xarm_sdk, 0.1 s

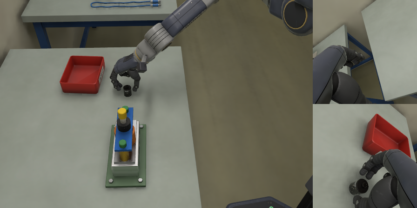R 504 -445 36, -1 0 -100, 91 -41 -1, 40, tips 15 20 124, 23 74 125, 6 74 125, -10 40 66, -21 39 60. L 413 302 276, 0 0 -100, -100 0 0, 96, tips 15 12 123, 21 -106 124, 4 -106 125, -13 -107 122, -28 -104 102. Base. Camera 540 358 760, -12 -69 -71, -98 18 -1
right.set_servo_cartesian([503.9, -444.5, 35.6, -179.7, 0.1, 66.1])
right.set_gripper_position(352)
right.move_thumb(14.5, 19.5, 124.1)
right.move_index(23.4, 74.4, 125.5)
right.move_middle(6.3, 74.2, 124.9)
right.move_ring(-9.8, 40.1, 66.2)
right.move_little(-21.3, 39.1, 59.7)
left.set_servo_cartesian([413.3, 301.5, 276.3, -180.0, 0.0, -90.0])
left.set_gripper_position(850)
left.move_thumb(15.0, 12.0, 123.1)
left.move_index(21.1, -105.7, 124.2)
left.move_middle(4.0, -106.2, 125.3)
left.move_ring(-12.5, -106.9, 121.5)
left.move_little(-28.2, -104.4, 102.2)
base.move(0.0, 0.0, 0.0)

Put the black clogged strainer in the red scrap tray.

right.set_servo_cartesian([503.8, -444.2, 32.4, -179.8, 0.2, 66.1])
right.set_gripper_position(355)
right.move_thumb(14.6, 19.2, 124.1)
right.move_index(23.4, 74.6, 125.5)
right.move_middle(6.3, 74.4, 124.9)
right.move_ring(-9.8, 40.1, 66.3)
right.move_little(-20.6, 39.0, 59.2)
left.set_servo_cartesian([413.1, 301.7, 276.3, -180.0, -0.1, -90.0])
base.move(-0.1, 0.0, 0.0)
